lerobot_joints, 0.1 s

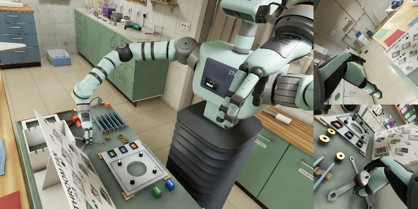R joints 56 65 -78 72 144 -51 -64, 498 -315 884, 0 0 -100, 34 94 0, 59, tips 13 4 104, 18 75 105, 3 75 105. L joints 106 74 -62 90 124 -110 76, 511 266 1368, 0 0 -100, -100 0 0, 81, tips 13 10 103, 18 -89 104, 3 -90 105. Torso joints 335. Base. Camera 797 367 1512, -62 -60 -51, -75 65 14
{"right_j1.pos": 56.4, "right_j2.pos": 64.5, "right_j3.pos": -78.5, "right_j4.pos": 72.2, "right_j5.pos": 144.4, "right_j6.pos": -51.4, "right_j7.pos": -63.6, "right_grip.pos": 73, "right_thumb_x.pos": 12.9, "right_thumb_y.pos": 3.6, "right_thumb_z.pos": 104.1, "right_index_x.pos": 17.9, "right_index_y.pos": 75.1, "right_index_z.pos": 105.1, "right_middle_x.pos": 3.4, "right_middle_y.pos": 74.9, "right_middle_z.pos": 105.2, "left_j1.pos": 106.1, "left_j2.pos": 74.5, "left_j3.pos": -61.7, "left_j4.pos": 89.9, "left_j5.pos": 123.8, "left_j6.pos": -110.0, "left_j7.pos": 76.0, "left_grip.pos": 100, "left_thumb_x.pos": 12.7, "left_thumb_y.pos": 10.3, "left_thumb_z.pos": 103.3, "left_index_x.pos": 17.8, "left_index_y.pos": -89.0, "left_index_z.pos": 104.3, "left_middle_x.pos": 3.4, "left_middle_y.pos": -89.5, "left_middle_z.pos": 105.3, "t1.pos": 334.6, "forward.pos": 0.0, "left.pos": 0.0, "turn_left.pos": 0.0}

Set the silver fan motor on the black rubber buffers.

{"right_j1.pos": 56.5, "right_j2.pos": 64.5, "right_j3.pos": -78.5, "right_j4.pos": 72.4, "right_j5.pos": 144.2, "right_j6.pos": -51.3, "right_j7.pos": -63.5, "right_grip.pos": 74, "right_thumb_x.pos": 13.0, "right_thumb_y.pos": 3.0, "right_thumb_z.pos": 104.1, "right_index_x.pos": 17.2, "right_index_y.pos": 75.1, "right_index_z.pos": 105.0, "right_middle_x.pos": 3.5, "right_middle_y.pos": 74.2, "right_middle_z.pos": 105.1, "left_j1.pos": 106.1, "left_j2.pos": 74.5, "left_j3.pos": -61.7, "left_j4.pos": 89.9, "left_j5.pos": 123.7, "left_j6.pos": -110.0, "left_j7.pos": 76.0, "left_grip.pos": 100, "left_thumb_x.pos": 12.7, "left_thumb_y.pos": 10.3, "left_thumb_z.pos": 103.3, "left_index_x.pos": 17.8, "left_index_y.pos": -89.0, "left_index_z.pos": 104.3, "left_middle_x.pos": 3.4, "left_middle_y.pos": -89.5, "left_middle_z.pos": 105.2, "t1.pos": 334.5, "forward.pos": 0.0, "left.pos": 0.0, "turn_left.pos": 0.0}
